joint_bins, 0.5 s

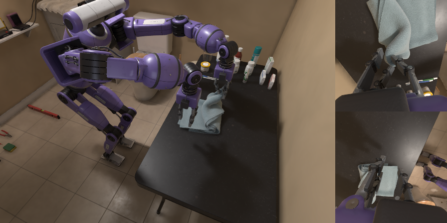R joints 146 62 -116 88 -64 71 -45, 666 -143 163, 0 0 -100, -100 0 0, 44. L joints 125 49 -83 56 97 -86 -55, 779 124 150, 6 0 -100, -100 0 -6, 36. Torso joints 304. Camera 810 -735 833, -26 64 -72, 93 38 0

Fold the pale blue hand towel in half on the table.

128 128 128 128 128 128 128 87 118 119 126 125 86 188 143 67 129
